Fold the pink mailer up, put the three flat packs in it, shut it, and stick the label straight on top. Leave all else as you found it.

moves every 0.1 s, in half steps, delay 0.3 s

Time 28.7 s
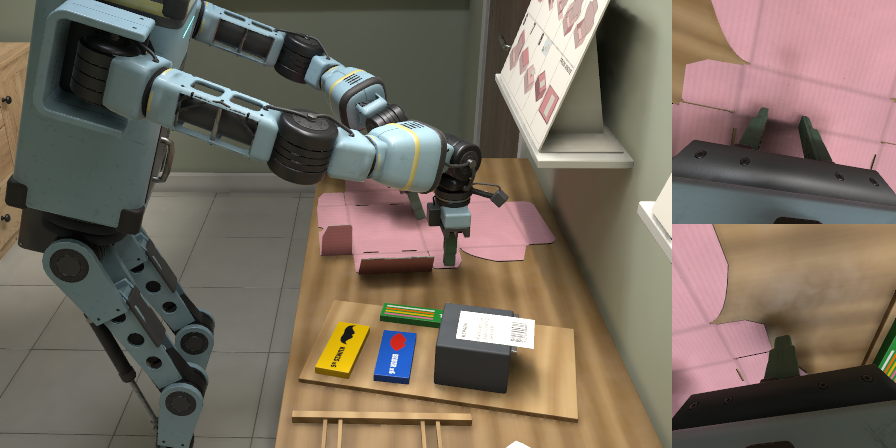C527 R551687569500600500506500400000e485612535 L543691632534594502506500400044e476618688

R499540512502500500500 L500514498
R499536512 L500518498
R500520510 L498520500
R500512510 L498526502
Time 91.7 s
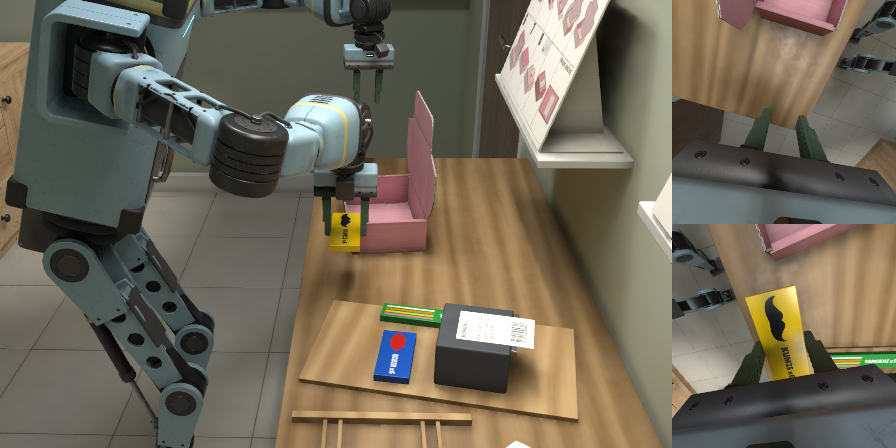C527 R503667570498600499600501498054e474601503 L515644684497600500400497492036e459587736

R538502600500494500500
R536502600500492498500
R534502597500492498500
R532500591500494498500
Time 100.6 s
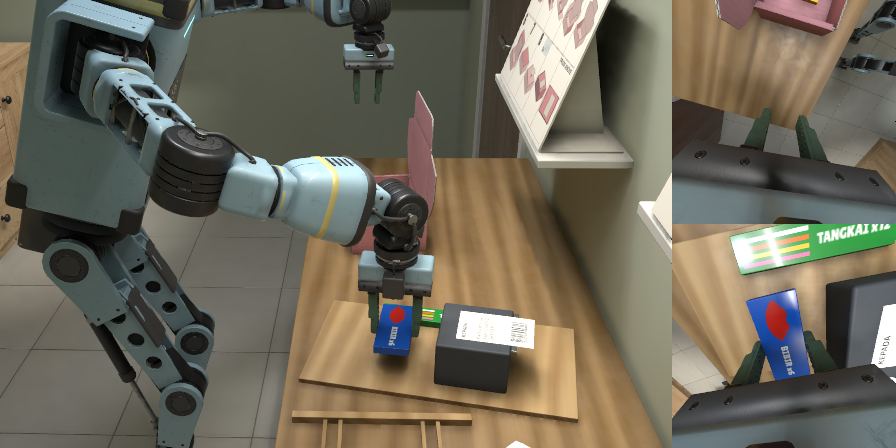C527 R520677508500600499599500483054e452598481 L515644684497600500400497492036e459587736

R494476597500492502500e535494526
R496478597500492500500
R494480597500490500500
R496482597500492500500
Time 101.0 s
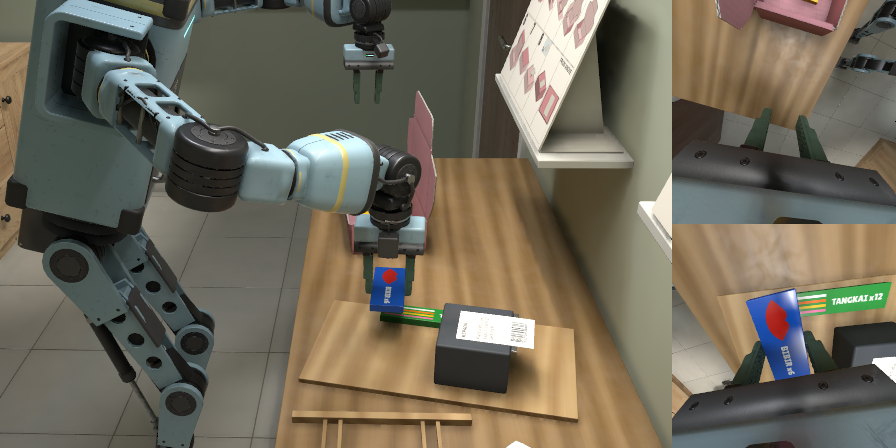C527 R519672529500600500599500490054e458598485 L515644684497600500400497492036e459587736

R497484598502494500500
R497488600502492500500e548502551
R499494602e549502558
R501496602500494500500e547506565
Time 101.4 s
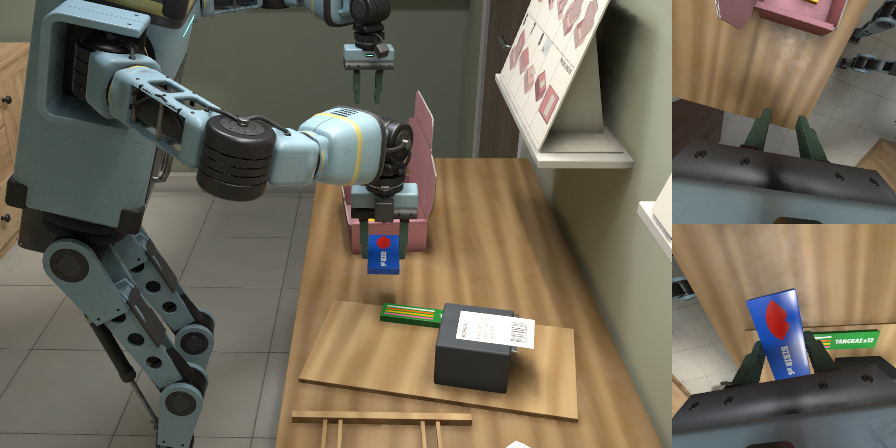C527 R518668551500600500600500496054e467599494 L515644684497600500400497492036e459587736

R501500600e545508569
R501504598500496500500
R503506599500494500500
R503502599
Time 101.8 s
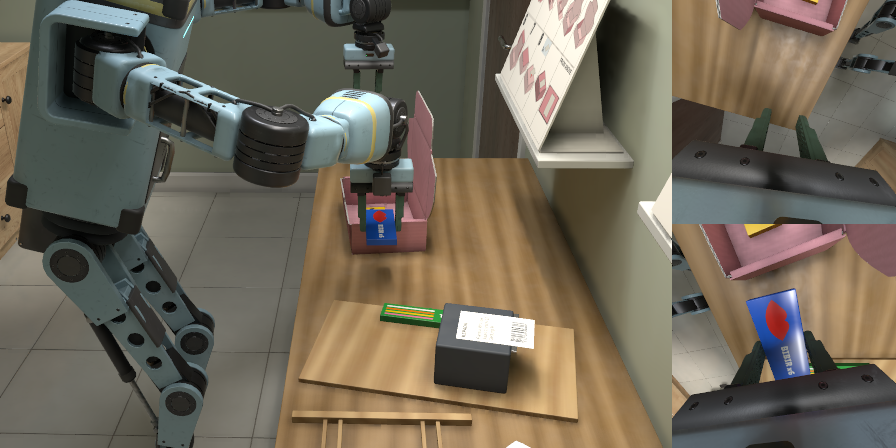C527 R518667573500600500600500500054e478600508 L515644684497600500400497492036e459587736

R503502599500496498500
R503502599500494498500
R504502597e520502586
R504504587502496500500e515498581
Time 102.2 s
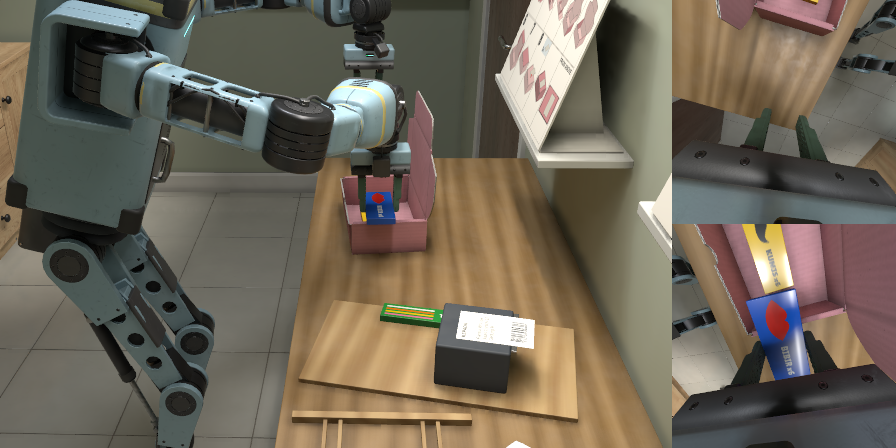C527 R518668595500600500600500503054e485603526 L515644684497600500400497492036e459587736

R502502566
R501502543500498500500
R501502523
R500500508
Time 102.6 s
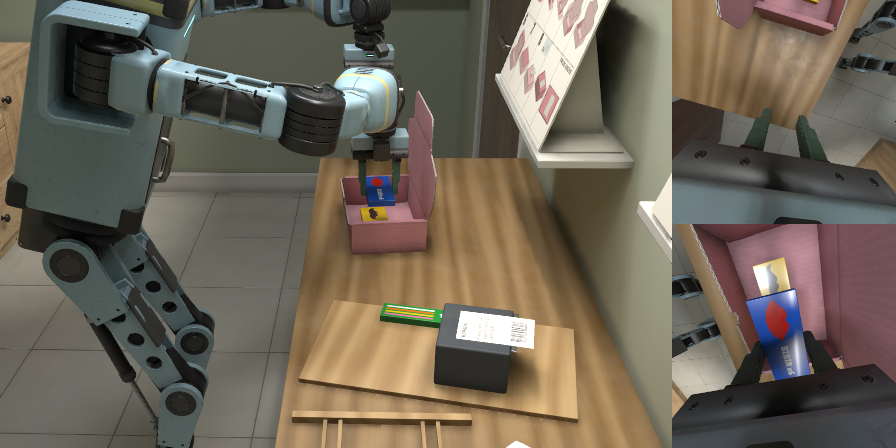C527 R519668614499600500600501507054e489603544 L515644684497600500400497492036e459587736

R500500502
hold
hold
hold
R500520510
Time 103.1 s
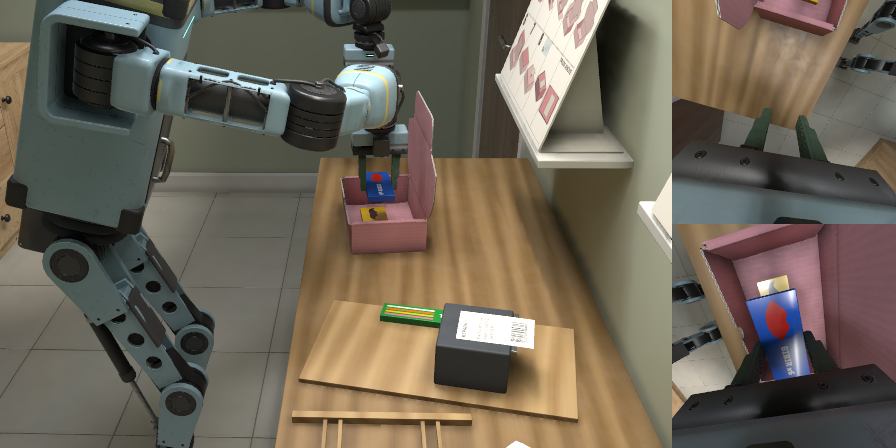C527 R519669617499600500600501507054e489604547 L515644684497600500400497492036e459587736

R498544518
R499562516
R498566510
R499556504
R500542500
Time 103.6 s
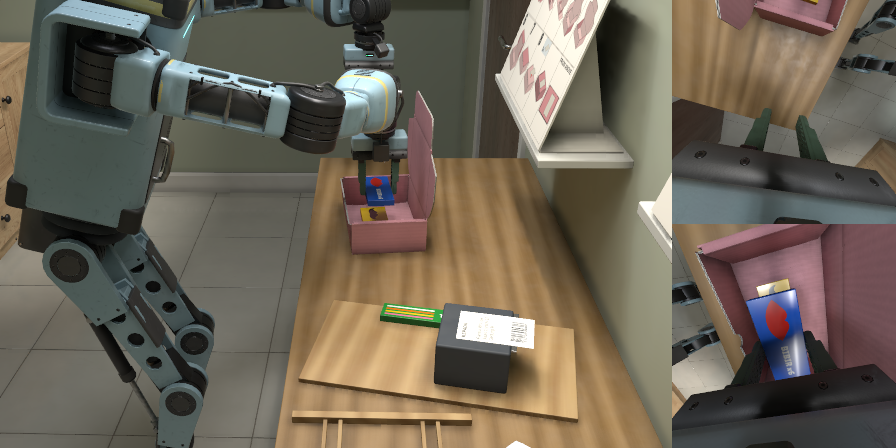C527 R519675619499600500600501507054e488608551 L515644684497600500400497492036e459587736

R500532500
R500526500
R500516500
R500506498500500500515
